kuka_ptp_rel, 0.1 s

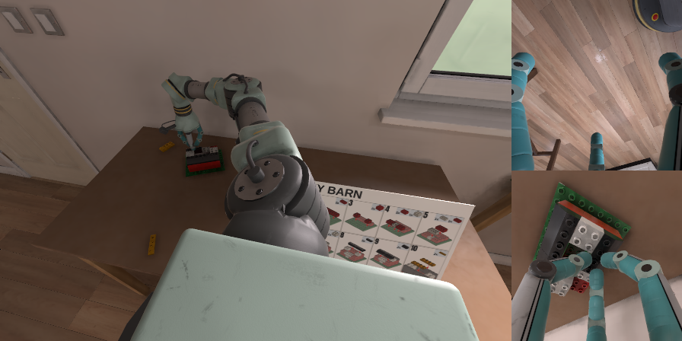R joints 62 72 -70 56 -123 96 -161, 427 -664 848, 0 0 -100, 43 -90 0, 13, tips 0 -15 147, 12 7 146, -12 7 146. L joints 110 39 66 113 -70 -115 -27, 51 607 1086, 0 0 -100, 0 -100 0, 142, tips 0 82 147, 71 -41 147, -71 -41 147. Torso joints 368. Base. Head -78 47. Camera 41 -78 1402, 14 -66 -73, -98 -21 0

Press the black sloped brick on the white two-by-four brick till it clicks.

R: PTP_REL {A1 -0.77, A2 2.17, A3 0.66, A4 3.34, A5 0.15, A6 0.40, A7 7.14}
R: GRIP(47.5)
R: SET_thumb({thumb_x 0.0, thumb_y -2.7, thumb_z -0.9})
